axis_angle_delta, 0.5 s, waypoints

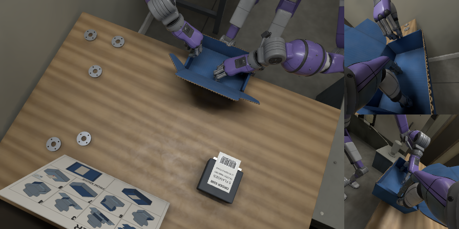R 466 -161 893, 0 0 -100, -8 100 0, 4, tips 15 37 125, 21 57 126, 4 56 125, -12 57 122. L 450 5 817, -3 -4 -100, -56 83 -2, 79, tips 15 1 125, 21 -90 126, 4 -95 125, -13 -94 122. Base. Camera 963 47 1792, -25 -15 -96, -49 87 -1

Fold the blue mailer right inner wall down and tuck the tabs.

right position: 0.0 0.0 -1.0; rotation: 0.74 0.67 0.03 0.6; gripper: 0.4; thumb: 0.1 -0.1 0.0; index: 0.0 0.0 0.0; middle: 0.0 0.1 0.0; ring: 0.0 0.0 0.0
left position: -0.1 0.1 -1.2; rotation: -0.06 1.00 0.02 0.6; gripper: 6.3; thumb: 0.1 -0.8 0.1; index: 0.0 0.1 0.0; middle: 0.1 0.3 0.1; ring: 0.0 0.0 0.0
base: 0.0 0.0 0.0
